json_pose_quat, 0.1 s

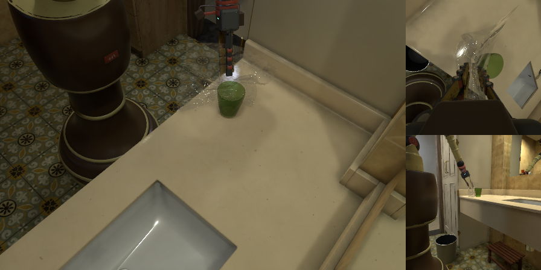R 604 153 899, 34 -27 -90, 69 -58 43, 22. Camera 1045 -508 1623, -37 46 -81, 75 66 3
{"arm": {"position": [0.604, 0.153, 0.899], "rotation": [0.197, 0.883, 0.414, 0.099], "gripper": 0.022}}

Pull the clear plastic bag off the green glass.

{"arm": {"position": [0.602, 0.154, 0.906], "rotation": [0.197, 0.883, 0.415, 0.098], "gripper": 0.035}}
